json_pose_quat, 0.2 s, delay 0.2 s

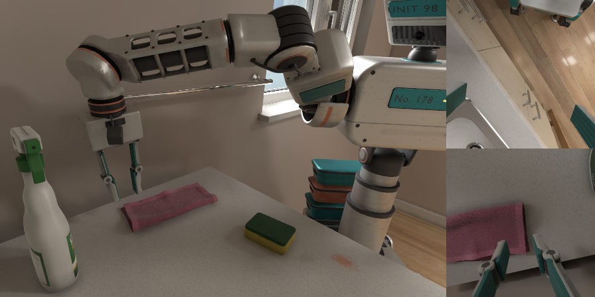R 378 -779 997, -10 5 -99, 62 -78 -10, 36. L 488 -84 1083, 0 0 -100, 0 100 0, 144. Camera 882 -575 1309, -93 1 -38, -1 100 5
{"right": {"position": [0.378, -0.779, 0.997], "rotation": [0.041, -0.943, -0.329, 0.040], "gripper": 0.036}, "left": {"position": [0.488, -0.084, 1.083], "rotation": [0.000, 0.002, -1.000, 0.001], "gripper": 0.144}}

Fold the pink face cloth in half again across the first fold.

{"right": {"position": [0.379, -0.774, 0.947], "rotation": [0.040, -0.949, -0.311, 0.043]}}
